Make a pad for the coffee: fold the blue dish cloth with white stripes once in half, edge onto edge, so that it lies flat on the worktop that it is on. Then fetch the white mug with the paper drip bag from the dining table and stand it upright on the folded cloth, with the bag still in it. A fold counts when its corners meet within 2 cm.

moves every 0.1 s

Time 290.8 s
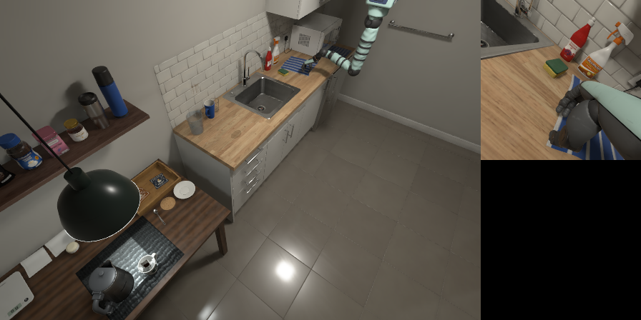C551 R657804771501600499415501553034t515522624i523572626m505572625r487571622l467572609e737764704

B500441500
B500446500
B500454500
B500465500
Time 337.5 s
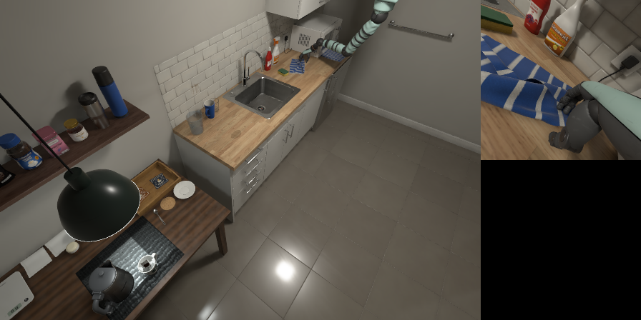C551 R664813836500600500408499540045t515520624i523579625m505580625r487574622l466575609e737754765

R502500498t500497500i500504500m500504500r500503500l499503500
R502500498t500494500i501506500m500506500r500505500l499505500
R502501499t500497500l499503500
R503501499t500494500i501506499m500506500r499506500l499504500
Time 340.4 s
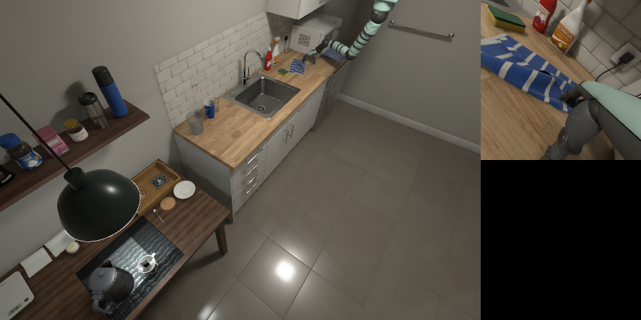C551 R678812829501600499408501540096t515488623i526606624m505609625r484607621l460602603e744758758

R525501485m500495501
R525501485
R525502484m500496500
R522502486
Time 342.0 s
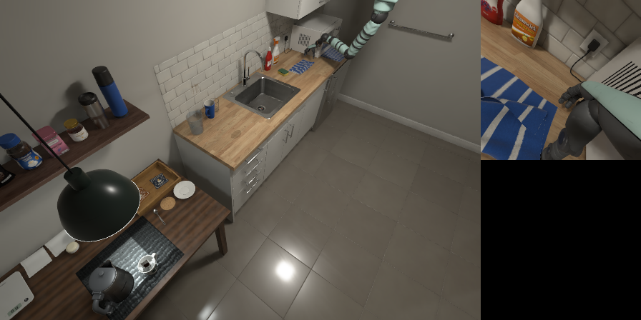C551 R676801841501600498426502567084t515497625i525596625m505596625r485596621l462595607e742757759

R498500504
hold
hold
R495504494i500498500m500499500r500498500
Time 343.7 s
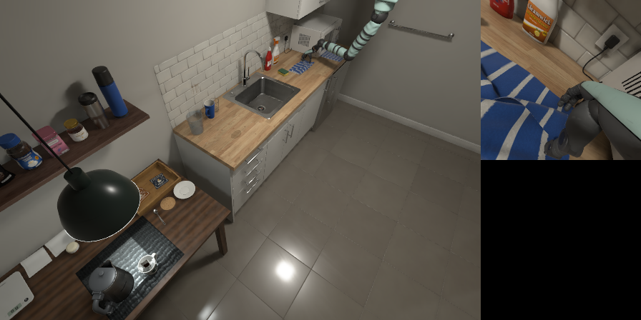C551 R670812834503600498424504565066t515506625i524587625m505588625r486588622l464586610e740758755

R499501501499500499500r500496500l501496500
R499501501499500499500t500504500i499494500m500495501r500495500l501496500
R499501501499500499500t500506500i499495500m500495500r500495500l501496500
R499501501i500495500m500495500r500495500
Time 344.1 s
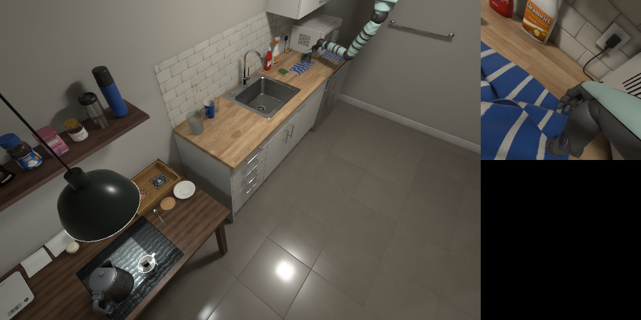C551 R669812835504600497424505565055t515511624i523580625m505581625r486582622l465580610e739758756

R498501501499500499500t500505500i500495500m500495500r500495500l501496500
R498501501t500504500i500495500m500496500r500495500l501496500
R499501501t500504500i500495500m500496500r500495500l501496500
R499501501t500504500i500496500m500496500r500494500l501496500
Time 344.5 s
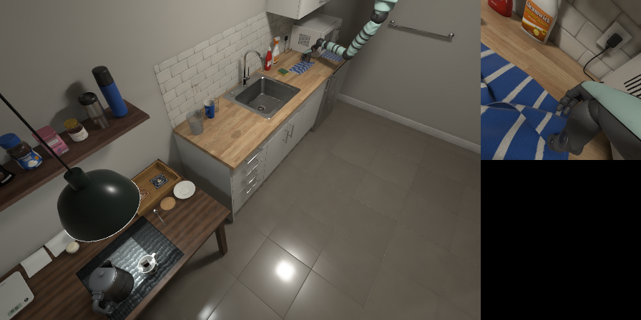C551 R669812836505600496424506565043t515516624i523574625m505576625r487576622l466575610e738757757

R498501501499500499500t500504500i500496500m500496500r500494500l501496500
R498501501t500504500i500496500m500496500r501494500l501496500
R499501501t500504500i500496500m500496500r501494500l501496500
R499501501t500504500i500496500m500496500r501494500l501495500
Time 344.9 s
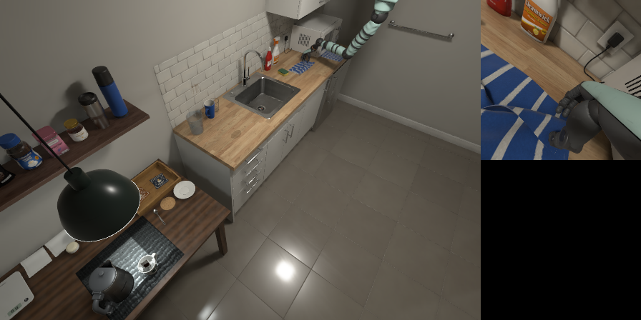C551 R668812836505600495424507565034t515521624i522569625m505571625r487568622l467570610e737757758

R499501501499500499500t500504500i500496500m500496500r501494500l501495500
R498501501t500504500i500496500m500496500r501494500l501495500
R498501501t500504500i500496500m500496500r501494500l501494500
R499501501499500499500t500504500i500497500m500496500r501494500l501494500
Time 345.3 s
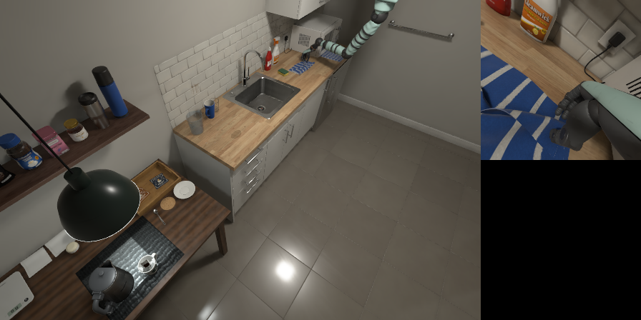C551 R667812837506600495424508565025t515525624i522565625m505566625r488561622l468565610e736756760

R499501502t500504500i500497500m500496500r501494500l501494500
R499501502499500499500t500504500i500497500m500496500r501494499l501494500
R499500501t500505500i500497501m500496501r501494499l501494500
R499500501499500499500t500505500i500497501m500496501r501494500l501494500
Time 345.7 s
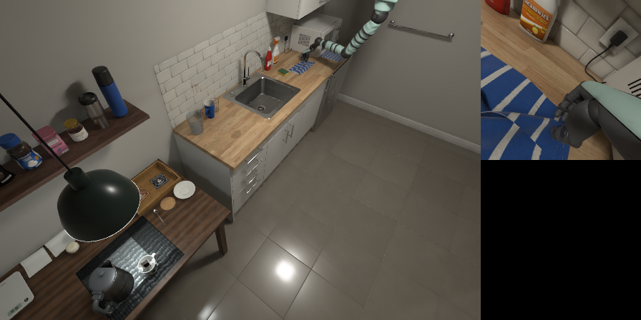C551 R666812837507600493424510565015t515530624i522560625m505561625r489553621l470556610e735755761

R498501502t500505500i500496500m500496500l501494500
R498501502499500499500t500505500i499495500m500495500r500496500l501494500
R499501501t499505500i500495500m500495500
R499501501500500499500t499505500i500496500m500495500
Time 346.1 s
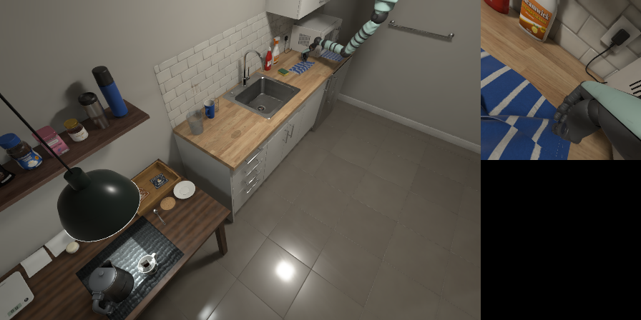C551 R665812838509599492424512564003t515536624i521554625m505555625r489548622l471550610e734754763

R499501501t500505500i500495500m500495500
R498501502t500506500i500495500m500495500
Rt500507500i500495499m500494500
R498501501t501506498i500498499m500498499
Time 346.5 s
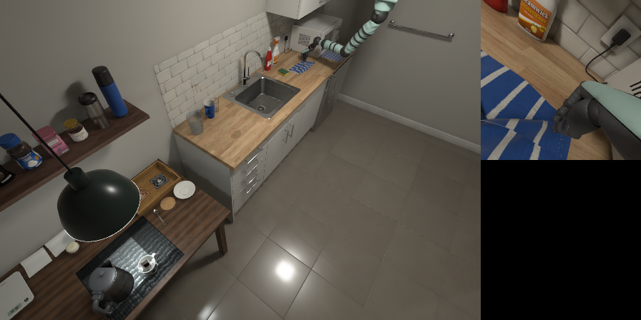C551 R665812839509599492425512565000t514537626i521550626m505550626r489547622l472549610e733754763

Rt501511496i500495498m500497498
R499502501t501514496i499494498m500496498
R498502502
hold
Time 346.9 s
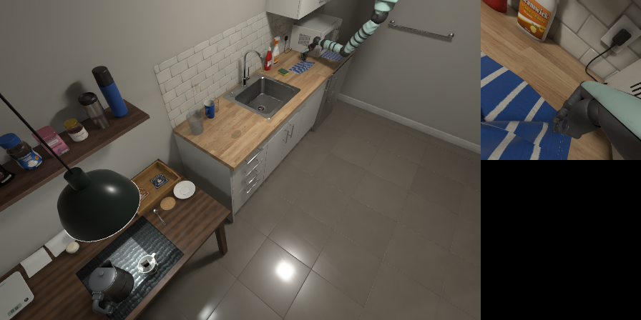C551 R664812840509599492425512565000t514538626i520546624m505550626r489547622l472549610e732753764

R499502501t502514496i500497499
R499502500m500495498
R500501499
R502497498501500501500
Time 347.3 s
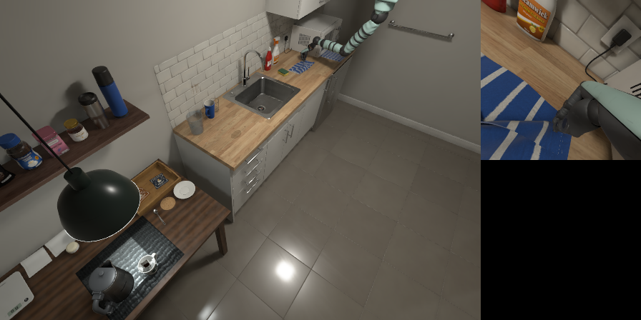C551 R664812840509599492425512565000t514538626i520546624m505550626r489547622l472549610e732753764

R504491496502500503500
R505486495503500503500
R506484495503500503500
R505485496502500503500
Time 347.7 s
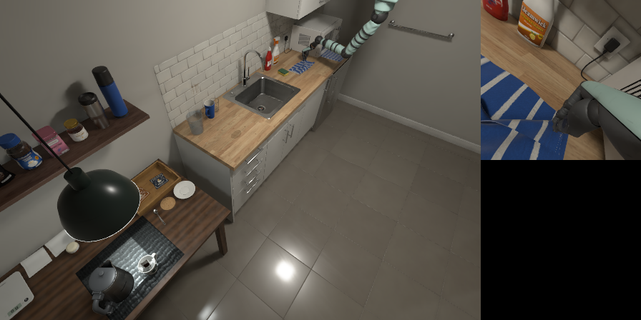C551 R665808838506600496424507565000t514538626i520547624m505550627r489547622l472549610e736756760

R505488497502500503500
R502494498
hold
hold
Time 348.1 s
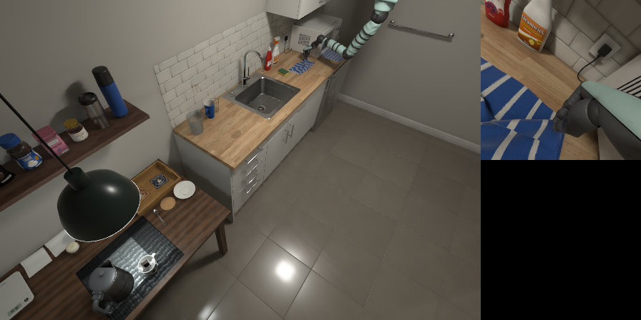C551 R667804837503600498424503565000t514538626i520547624m505550627r489547622l472549610e738757759

hold
R503492499500502500500
R507485498500503500500
R509482497500504501500
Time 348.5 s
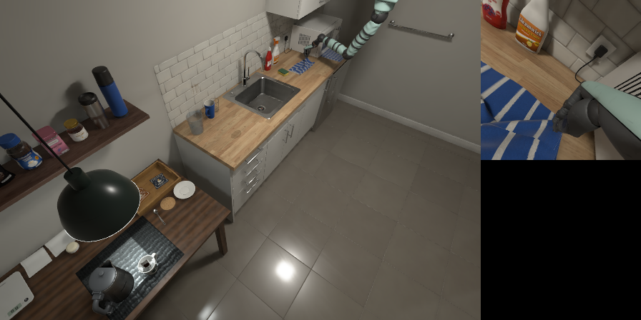C551 R668800837502600498426503567000t514538626i520547624m505550627r489547622l472549610e738757758

R510480496501504501500
R511479493501504500500
R510479492500504500500
R509481491501504501500
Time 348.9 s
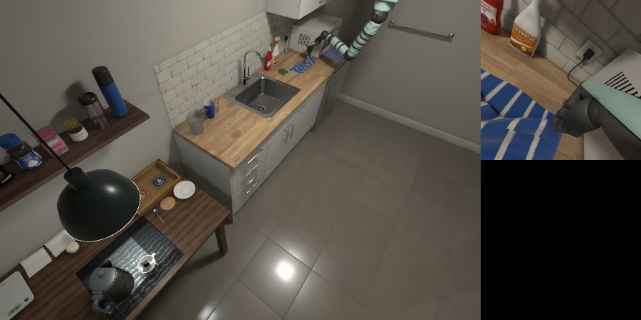C551 R673791834501600499430501571000t514538626i520547624m505550627r489547622l472549610e741758755

R509484491502504502500
R508487490502503503500
R506489493502502502500
R503494496502501501500
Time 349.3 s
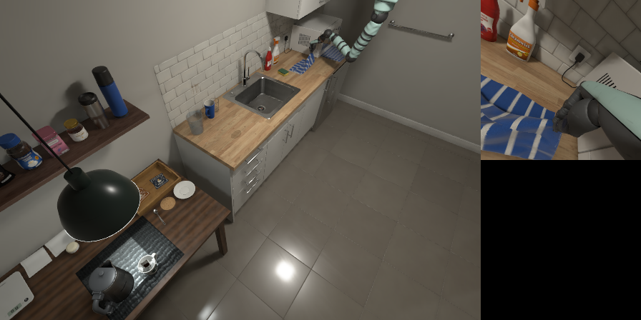C551 R676785830498600503434496575000t514538626i520547624m505550627r489547622l472549610e744760751

hold
R500500500
hold
hold
hold
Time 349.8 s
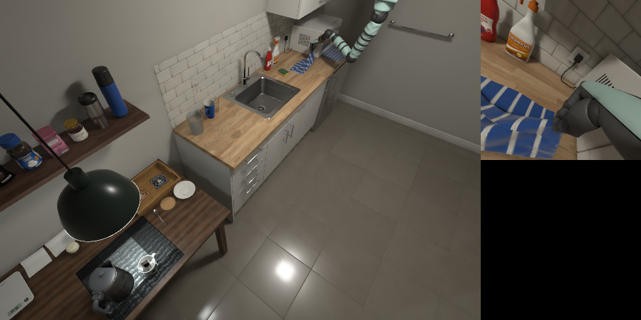C551 R676784830497600504434495575000t514538626i520547624m505550627r489547622l472549610e744760750

R499506506498500499500
R498512513497500498500
R497516517
R498519516499500499500
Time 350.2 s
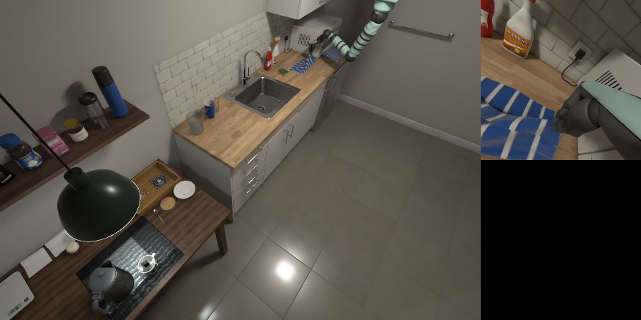C551 R676788834499600501434499575000t514538626i520547624m505550627r489547622l472549610e742759753

R499520516500500500500
R499520516
R500521513502500501500
R499520510
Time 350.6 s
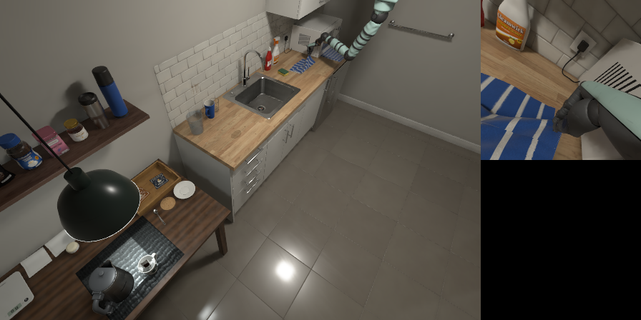C551 R675798842499600501434498575000t514538626i520547624m505550627r489547622l472549610e741758755

R500519507
R500515506501500501500
R500509503
hold
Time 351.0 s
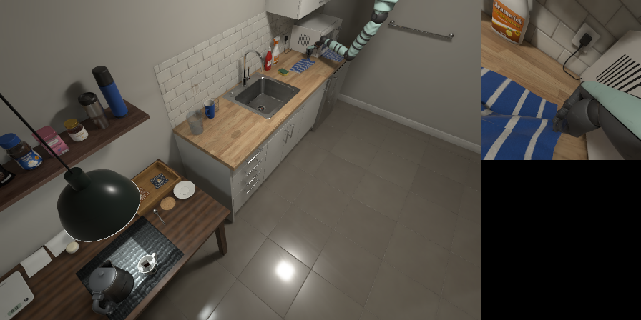C551 R675805844498600502434497575000t514538626i520547624m505550627r489547622l472549610e741758756

hold
hold
hold
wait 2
R499506500500498500500t502516495i500495498m500494497
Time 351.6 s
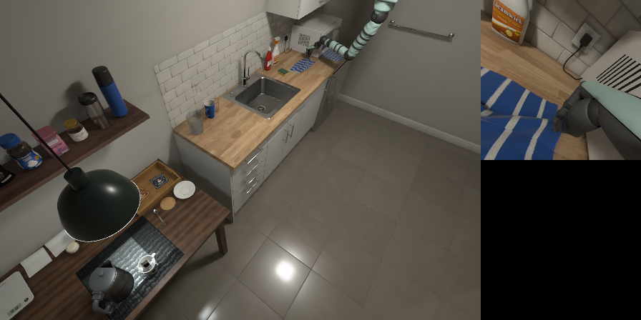C551 R675805844498600502434497575000t514538626i520547624m505550627r489547622l472549610e741758756

R498512501500496500500t503526490i499490496m500492496
R497513501500496500500t505536483i499484492m500489494
R497512501500496500500t505534484
Rt504524489i499493496m500495496r500505501l499504500
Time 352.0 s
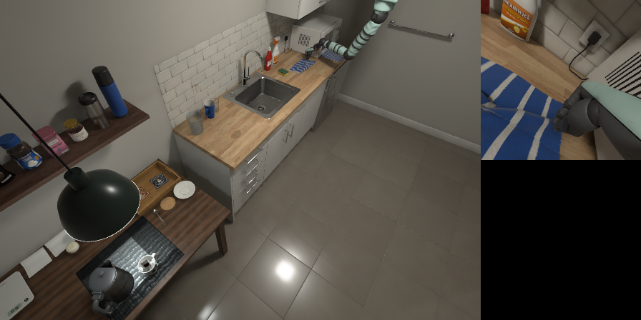C551 R674811844498600502429497570000t513540625i520546624m505551626r489547622l472549610e741758758

Rt502501497i501510501m500509500r499510500l497514500
R499498501t502488499i502516501m500514499r498519500l496517501
R499496501t501483500i502517501m500513499r499514500l497515500
R500488500i501514501m500511500r499508500
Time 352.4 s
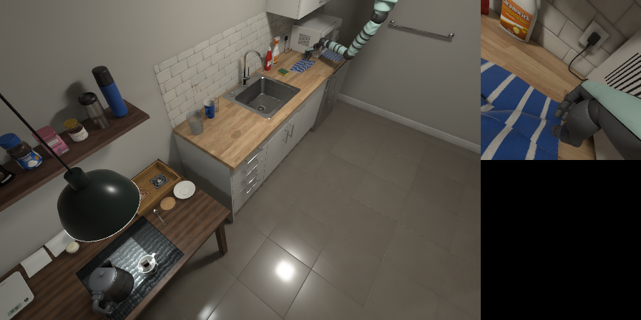C551 R673809845497600502429497570020t515529624i522563625m505564625r488565622l468566610e740757758

R500481498t500493500r500505500l499505499
R495479493
R487480486
R478487475
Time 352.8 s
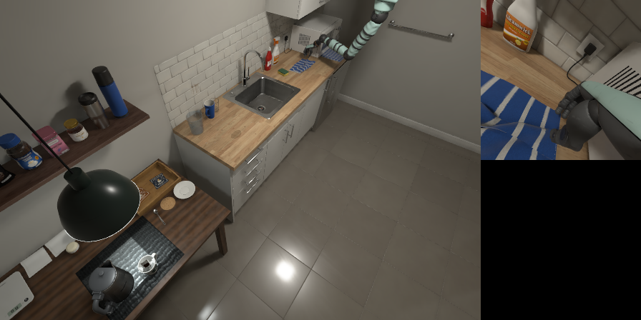C551 R669800840497600502429497571028t515525624i522568626m505569626r487568622l467570609e740758757

R471494467499501499500
R467498463
R466498464
R467498463500501499500
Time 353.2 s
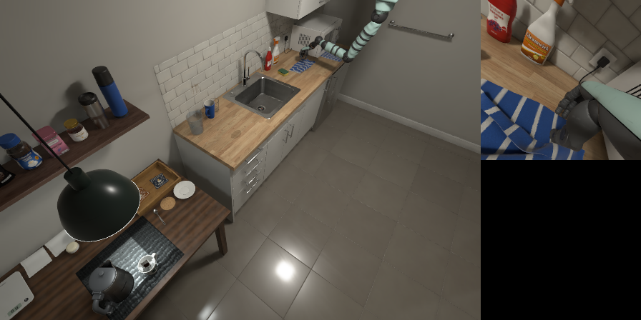C551 R657799826498600501430498571028t515525624i522568626m505569626r487568622l467570609e736759749

R467498463499501499500
R468498464499501499500
R471498468
R476498474
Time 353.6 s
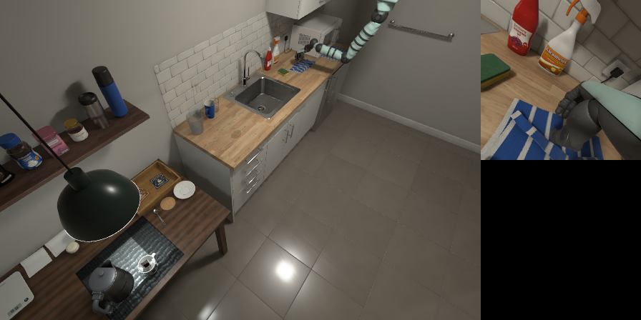C551 R642798808500600500431499572028t515525624i522568626m505569626r487568622l467570609e729758744

R484499483500501500500
R492500491
hold
hold
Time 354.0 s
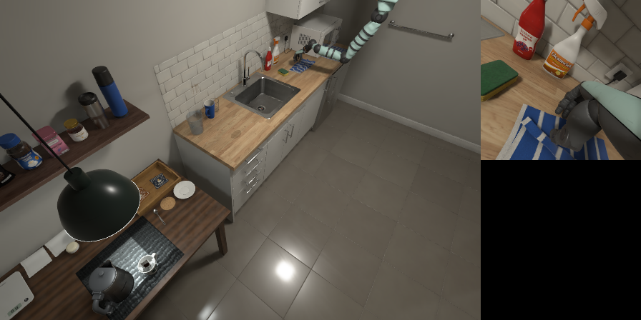C551 R639798805500600500431499573028t515525624i522568626m505569626r487568622l467570609e726758742

hold
R504506498499503499500t500499500i500501499r500501500
R508512497499506499500
R511517495499508499500i500501500
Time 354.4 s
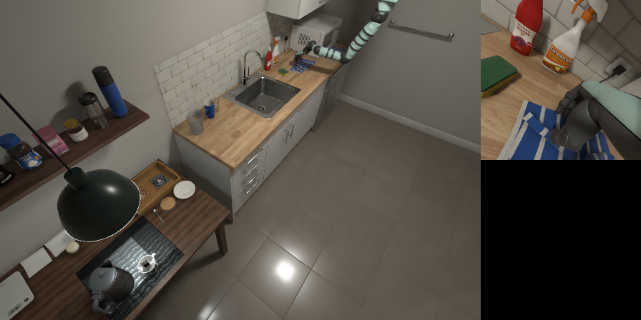C551 R640800804500600499435501576029t515525624i522568625m505569626r487569622l467570609e726758742

R511519495499509499500
R507518496499506499500
R504515498
R501513500500501500500
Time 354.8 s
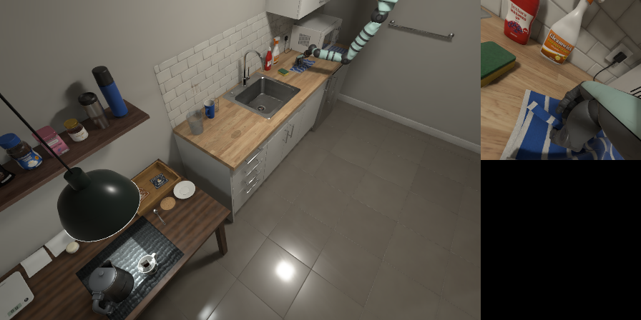C551 R644809802502600498442503581029t515524624i522569625m505569626r487569622l467570609e728759740

R500513500
R500507500
hold
R500500500
hold
Rt500501501i500498500m500497500r500498500l500498500
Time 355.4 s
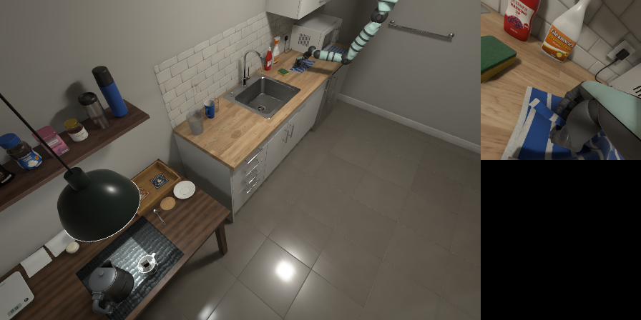C551 R644811802501600498442502582029t515524624i522569625m505569626r487569622l467570609e729759740

R499500501t500504501i499495500m500494500r500495500l501495500
Rt500505500i499495500r500495500
Rt500506500i499494500m500494500r500494500l501495500
R500500501t500506500i499494500m500494500r500494500l501495500
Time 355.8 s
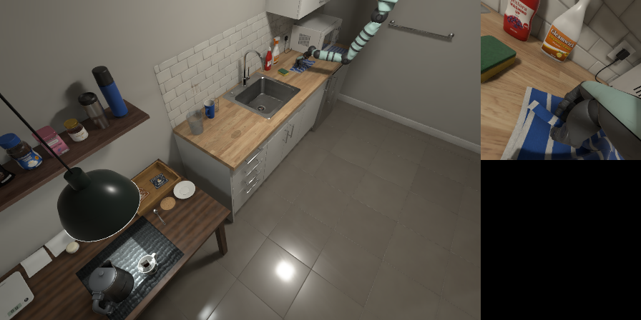C551 R644812803501600498442503582019t515529625i522564626m505563626r488564622l468565609e729759740

R499500501t500505500i499494500m500494500r500494500l501495500
R499500501t500505500i499494500m500494500r501494500l501495500
R499500501t500506500i499494500m500494500r501494500l501495500
R499500502t500506500i499494500m500494500r501494500l501495500
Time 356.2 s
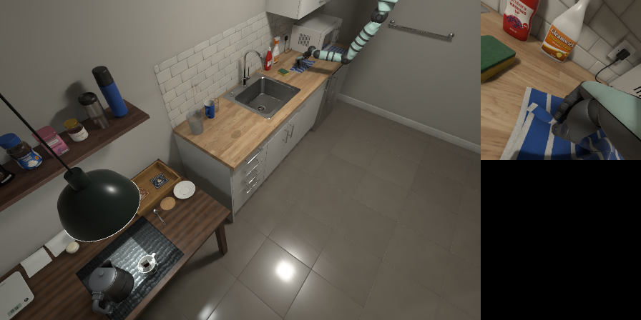C551 R643812803501600498442503581007t515534625i521557626m505556626r488557622l469559609e728759740

Rt500506499i499493499m500493499r501494500l501495500
R499499501t500506500i499493499m500493499r501494500l501494500
Rt500507499i499494498r501494499l501494500
R499500501t500504499i500497499m500498499l501495500
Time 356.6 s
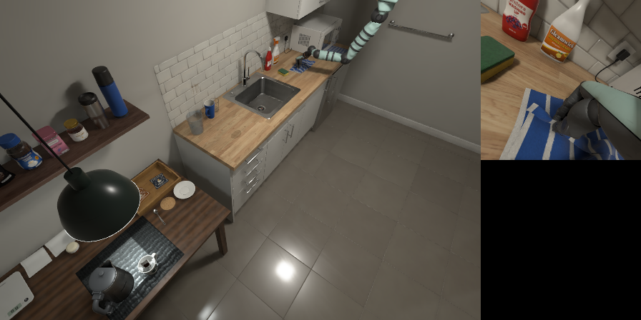C551 R643811804501600498442502581000t515538626i521552626m505550627r489549622l471552610e728759741

Rt501509497i500495498m500496498
R499500501t501512496i499493498
R499500501m500495498
R500500502
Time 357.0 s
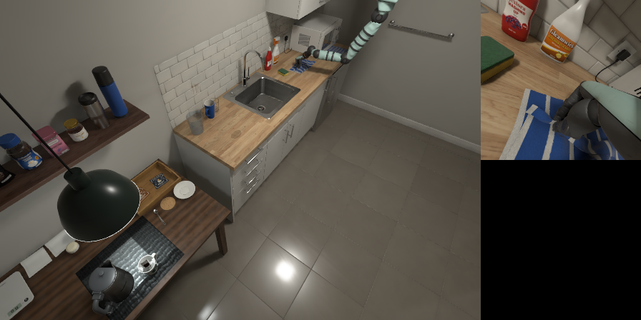C551 R642811804501600498442502581000t514538625i521551626m505550626r489547621l472549610e727758741

R500500501
R501499500
R502493498500499500500
R505487497500497500500
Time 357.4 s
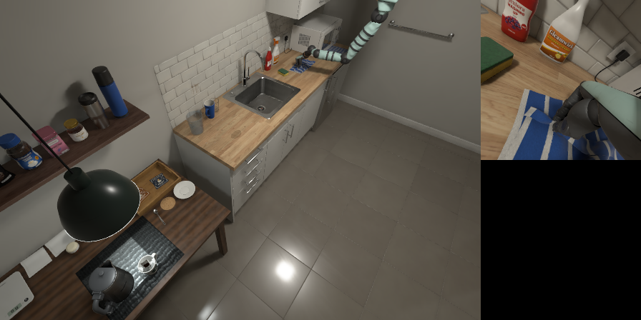C551 R643810804501600498442502581000t514538625i521550626m505549627r489547621l472549610e728758741

R507481496500496500500
R508478496500496500500
R509478495501496500500
R511478495501496500500
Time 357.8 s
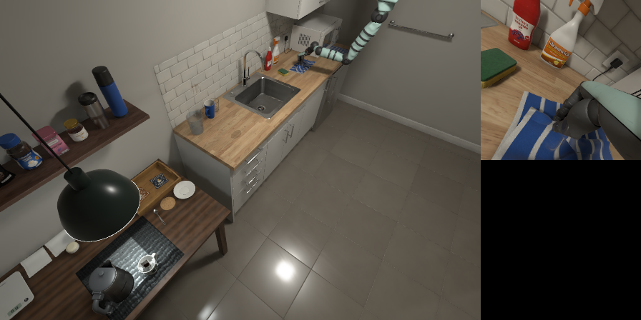C551 R646801802501600499437501577000t514538625i521550626m505549627r489547621l472549610e731760739

R511478495500496500500
R511479495500496500500
R511482495500496500500
R509487497500497500500
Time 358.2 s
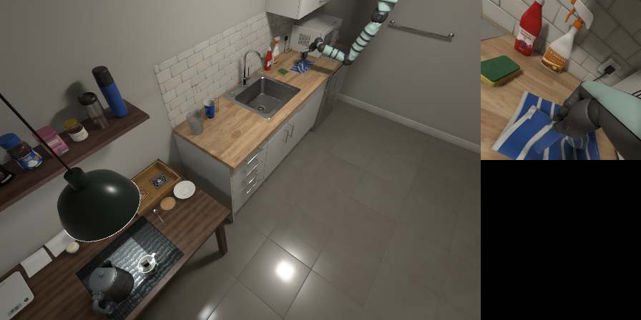C551 R651792800501600499433501574000t514538625i521550626m505549627r489547621l472549610e732760738

R504493499
hold
hold
R500500500
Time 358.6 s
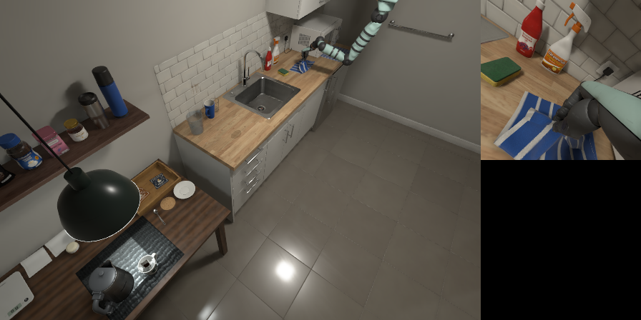C551 R653790800501600499431501573000t514538625i521550626m505549627r489547621l472549610e732760738

hold
hold
hold
hold
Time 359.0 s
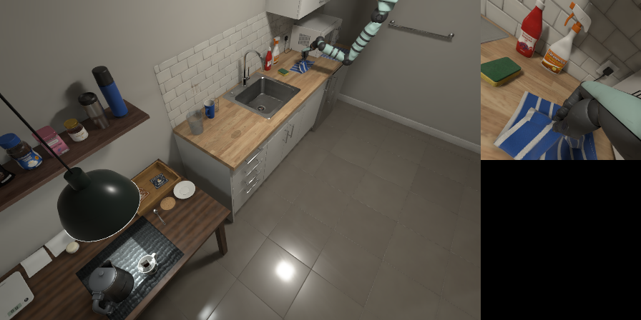C551 R653790799501600499431501573000t514538625i521550626m505549627r489547621l472549610e732760738

R494505502
R487511504500499500500
R484515505
R484517504500499500500
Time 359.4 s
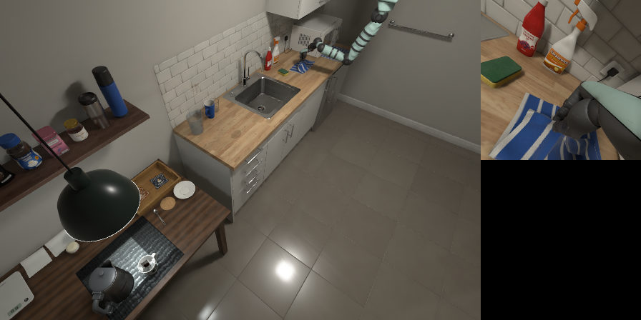C551 R649793801501600499431501572000t514538625i521550626m505549627r489547621l472549610e732760739

R485517503500498501500
R486517503500497501500
R488516502500498501500
R490513502501498501500
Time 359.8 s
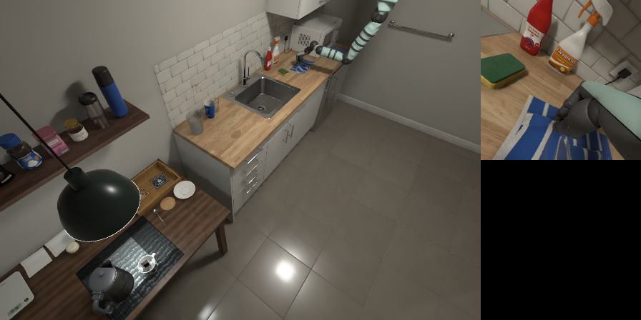C551 R642802802501600499428501570000t514538625i521550626m505549627r489547621l472549610e730759741

R495508501
hold
hold
hold
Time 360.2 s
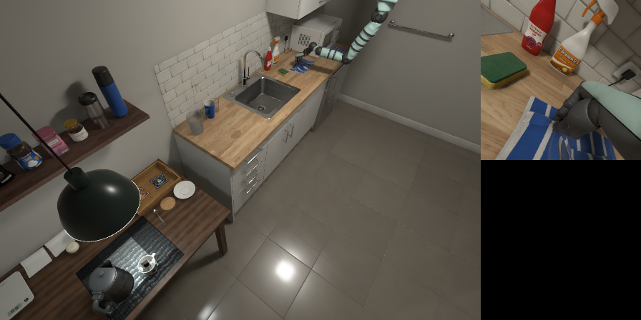C551 R640804802500600500427500569000t514538625i521550626m505549627r489547621l472549610e730759741

hold
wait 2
R497505501
R494509502500499501500
R493510502501498501500
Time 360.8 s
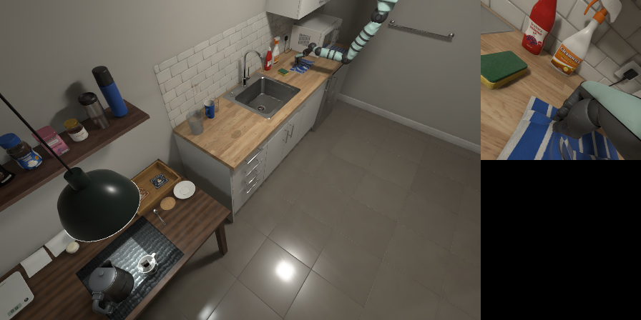C551 R639805803500600500427500569000t514538625i521550626m505549627r489547621l472549610e730759742

R494511502
R493510502500499501500
R494508502500498501500
R497505501
